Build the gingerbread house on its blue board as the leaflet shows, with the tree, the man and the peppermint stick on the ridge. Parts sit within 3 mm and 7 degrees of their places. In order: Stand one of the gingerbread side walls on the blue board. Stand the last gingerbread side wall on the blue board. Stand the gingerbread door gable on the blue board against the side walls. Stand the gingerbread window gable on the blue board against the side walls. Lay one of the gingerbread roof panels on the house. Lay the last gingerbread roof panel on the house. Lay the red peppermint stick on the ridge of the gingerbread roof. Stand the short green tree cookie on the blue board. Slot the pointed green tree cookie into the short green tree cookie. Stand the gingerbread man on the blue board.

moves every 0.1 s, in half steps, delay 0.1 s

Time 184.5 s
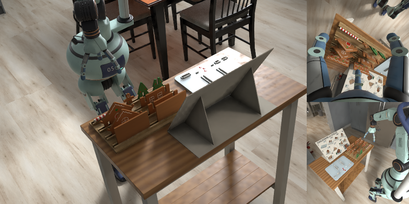C538 R429709580500600500578500562142t500418647i571541647m429541647e419616661

hold
B504503499
B514510496
B525518493
B534524491
B536525490
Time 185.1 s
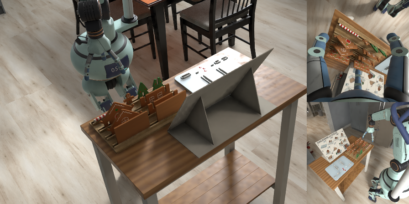C538 R435709578500600500579500561142t500418647i571541647m429541647e425616659

B531522491
B520514494
hold
hold
hold
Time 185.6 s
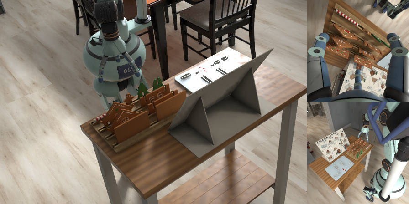C538 R446709573500600500580500559142t500418647i571541647m429541647e439616654

hold
hold
hold
hold
hold
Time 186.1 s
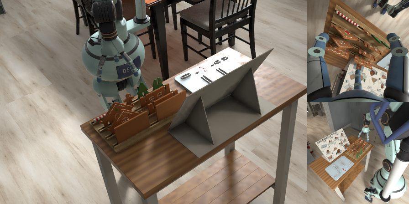C538 R446709573500600500580500559142t500418647i571541647m429541647e439616654

hold
hold
hold
hold
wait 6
R510508505500516500500t500502500i498499500m502499500
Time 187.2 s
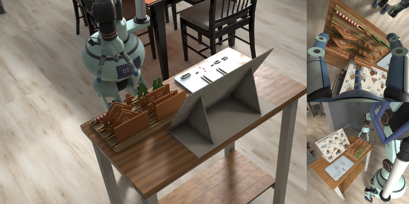C538 R446709573500600500580500559142t500418647i571541647m429541647e439616654

R522514510500532500500t500512500i490494500m510494500
R527516513500536500500i490494500m510494500
R526514511500538500500t500510499i491495499m509495499
R526514511500538500500t500506499i491495499m509495499
R528516510500536500500t500505500i490495500m510495500
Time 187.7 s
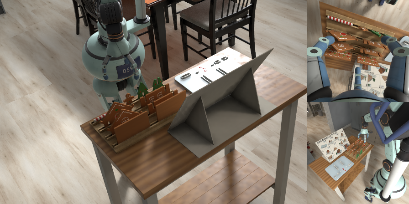C538 R451713576500600500594500533120t500432646i559534647m441534647e440615655

R531518512500538500500t500505500i489494500m511494500
R529520512500538500500t500507500i489494500m511494500
R526518511500538500500t500508500i490494500m510494500
R526516509499538498500t500509500i490494500m510494500
R526516509499536498500t500509500i490494500m510494500
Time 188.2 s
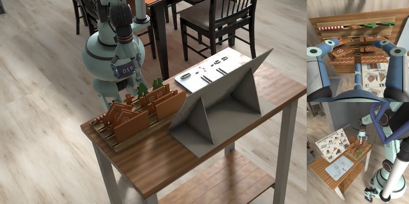C538 R459717579499600500600501498089t500442646i543525647m457525647e443616655

R526516511500536500500t500509500i490494500m510494500
R526514511500538500500t500508500i490494500m510494500
R526514509502538499500t500512500i490494500m510494500
R526514509502536499500t500512500i490494500m510494500
R526516509500536500500t500512500i496497500m506497500
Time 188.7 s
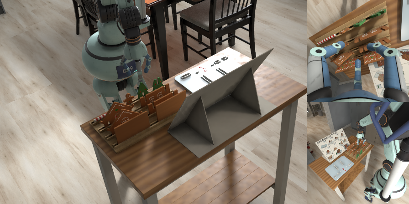C538 R467722582499600501592501461051t500460647i526515647m474515647e445617654

R526516511500538500500t500512500i495497500m505497500
R527516513499538498500t500512500i496498500m503498500
R529518512499538498500t500502499i494497498m506497498
R528520510500536500500t500508497i485492494m515492494
R526530511500536500500t500503499i496498499m504498499
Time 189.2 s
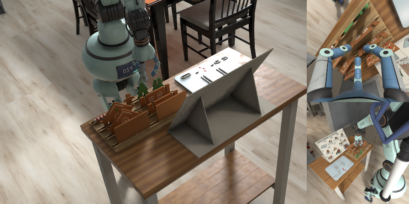C538 R474726585500600500575500434032t500472646i519511646m481511646e448617654

R527542513500534500500t500509498i493496497m507496497
R517546507500524500500t500500502i508504503m492504503
R507544502499512498500t500498502i507504503
R502526499499504498500
R500508500500502500500
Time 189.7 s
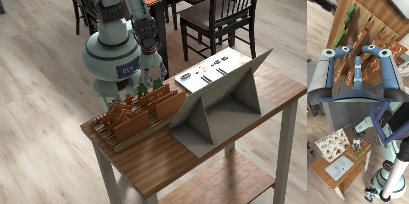C538 R478737587500600501558500419029t500477646i519511646m481511646e451620650

hold
hold
R499520498
R501538496
R501546498
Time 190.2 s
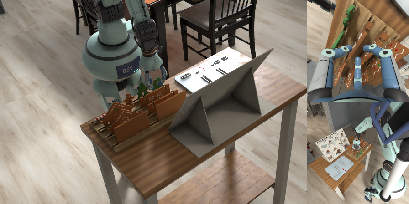C538 R478740587500600501558501418032t500476647i520512647m479512646e452621648

R502546499
R502538499
R502528499
R500516500
hold
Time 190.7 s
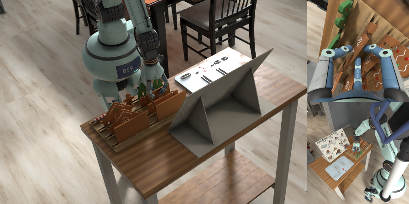C538 R479750586500600501558501418032t500476647i520512647m479512646e455626643

hold
hold
R499500498500502500500t500505500i496497500m504498500
hold
R500500500t500505500i495497500m504498500
Rt500505500i495498500m504498500
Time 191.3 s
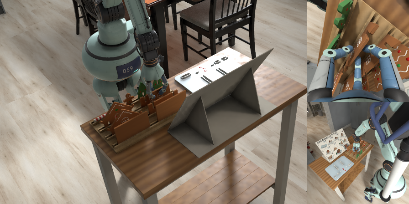C538 R478751586500600501557501418024t500480647i517510647m482510646e455626642

Rt500505500i495498500m504498500
Rt500505500i495497500m504498500
Rt500505500i495497500m504498500
Rt500505500i495497500m504497500
R500488500t500500499i500499499m504497500
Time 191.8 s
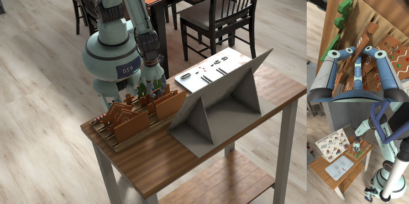C538 R479750586500600500557500418012t500486647i512507647m487508647e455626642

R500468500t500499499m505497500
R508446506500496500500m505496499
R519428515500488500500m505496500
R535434527500478500500t500505498i495497498m505496497
R551462537500470500500t500514493i484491491m515491489
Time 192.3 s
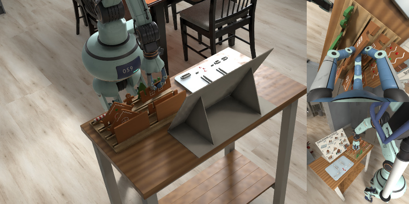C538 R480740588500600500560500420009t500485647i511507646m492505648e453621649

R559486545502464501500t500522487i476486482m523486480
R560498549502462501500t500524485i477485481m524484478
R562504553502460501500t500522487i477486481m524484479
R562508554500462500500
R559510549500464500500
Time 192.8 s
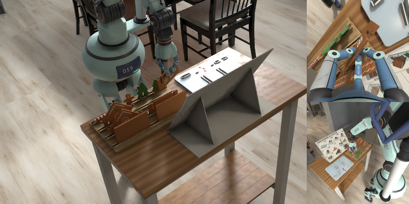C538 R496735600499600501583502445002t500487646i506505644m496504645e457619656

R556508548502462501500
R557508545502462501500
R561508544500462500500
R563508544500462500500
R565506541502464499500
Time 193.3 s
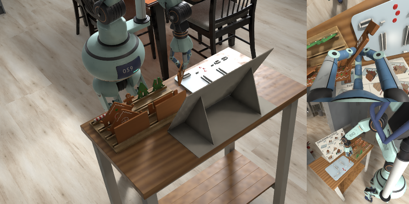C538 R512737613497600500597503477002t500487646i506505644m496504645e463620659

R566506539502462499500
R569504534500462500500
R569504529500462500500
R575504528500462500500
R579504527501462502500
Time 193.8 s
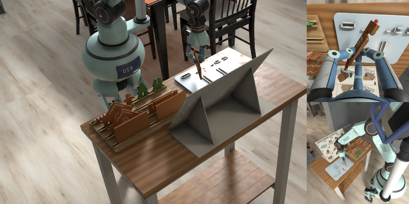C538 R530739623496600499599504513002t500487646i506505644m496504645e473624661

R584506523501462502500
R587506520500462500500
R585508518499464498500
R570516517499470498500
R543530510500480500500
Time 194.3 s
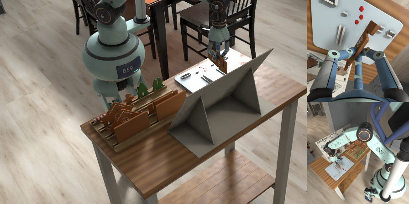C538 R553740629495600498588505547002t500487646i506505644m496504645e487634661

R523530506500488500500
hold
R500502500
hold
hold
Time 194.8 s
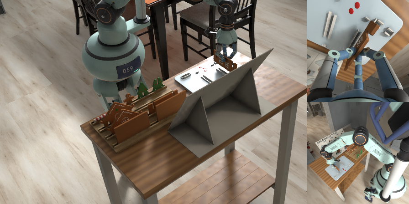C538 R559745631495600497583505556002t500487646i506505644m496504645e492639661

R489498493496502495500
R482498489493504490500
R483506491495502491500
R491516497498502494500
R500518500
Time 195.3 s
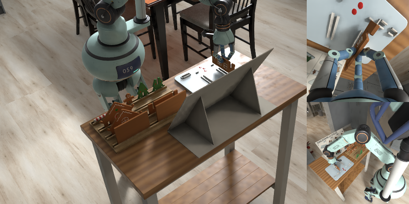C538 R556746629501600494584503554002t500487646i506505644m496504645e489636661

R502516501
R501516502
R501516502
R499512502
hold
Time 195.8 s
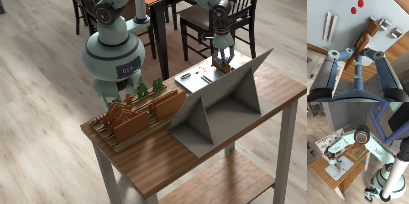C538 R556750629502600494584502553002t500487646i506505644m496504645e490637661

R497508503501500502500
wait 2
R497508503498500501500
R497510503496500499500
R499508502495500497500
R498504501496500495500
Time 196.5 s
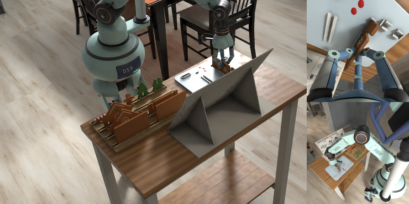C538 R556750629502600492584503554002t500487646i506505644m496504645e490637661

hold
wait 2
Rt500512494i488492492m513491491
Rt500501500i499500500m501500500
R500502500t500498500i502501500m498501500
Rt500496500i503502500m497502500
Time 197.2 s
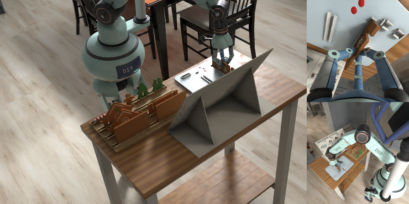C538 R556750629504599490584502554004t500486646i507506645m495506646e489636662

Rt500489500i509505500m488506500
R500502500498500501500t500488500i511505502m487506501
R500500500t500494500i510504502
hold
R500496500t500502500m497501500
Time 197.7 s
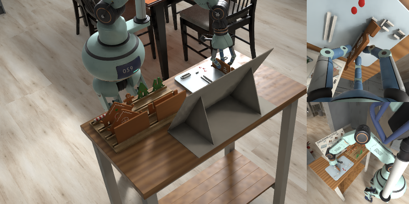C538 R556751629504599489584502554030t500475646i518511646m482512647e489636662

R500478500i502501500
R499456498m499500500
R489434491502506499500
R476426482502514501500
R461440468502524501500
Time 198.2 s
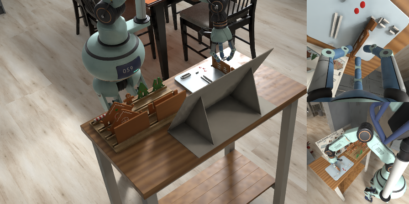C538 R554740628504599490586502551032t500476646i521512646m480512646e486632663

R449466457502534501500
R444488452502538501500
R443498455502538501500
R443500456502538501500
R443500455502538501500
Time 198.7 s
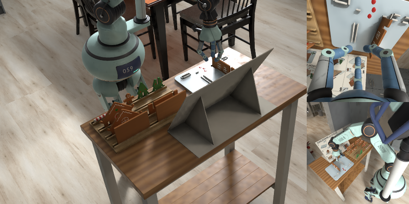C538 R540734616500600492598501521032t500476646i521512646m480512646e477627660

R442498453502536499500
R440500451502536499500
R440500451502538501500
R441500451502538501500
R444500452502538499500
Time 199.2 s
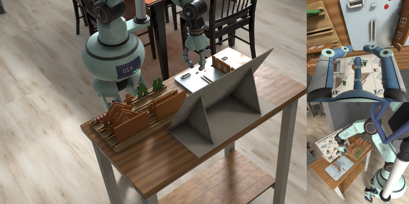C538 R523733602498600495598501482032t500476646i521512646m480512646e469625655

R442500453502538499500
R440500453502536499500
R440500453502536499500
R441502455501538498500
R443504456501538498500
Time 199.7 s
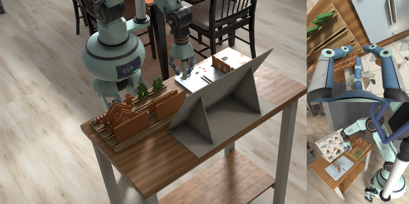C538 R508733591498600498588501453032t500476646i521512646m480512646e464625650

R443502455502536499500
R440502451502538499500
R440502453501538498500
R443504456499536498500
R459514466500526500500
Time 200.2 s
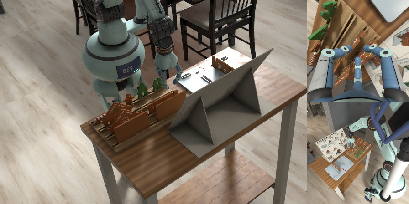C538 R492734578500600500566500425032t500476646i521512646m480512646e458626644

R475524478500516500500
R489520491500508500500
hold
hold
hold
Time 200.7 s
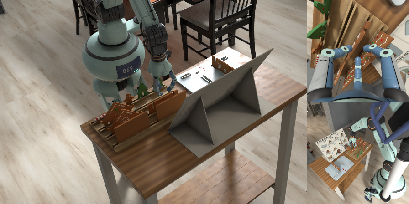C538 R488738574500600500557500418032t500476646i521512646m480512646e457628640

R500520500
R500538500500498500500
R498544501
R496542501
R496538501
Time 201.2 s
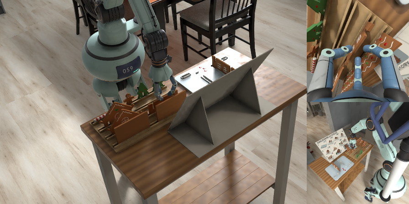C538 R487745574500600500558500418032t500476646i521512646m480512646e458630638

R498530499
R499516498
hold
hold
Rt500504500i497498500m504497500
hold
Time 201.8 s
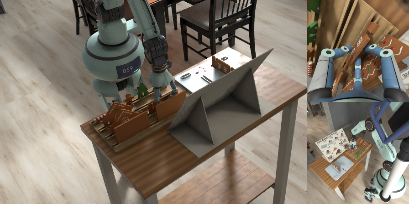C538 R487750574500600500558500418032t500476646i521512646m480512647e459633636

Rt500504500i497498500m504497500
Rt500504500i496498500m504498500
Rt500504500m504498500
Rt500504500i496498500m504498500
Rt500504500i496498500m505497500
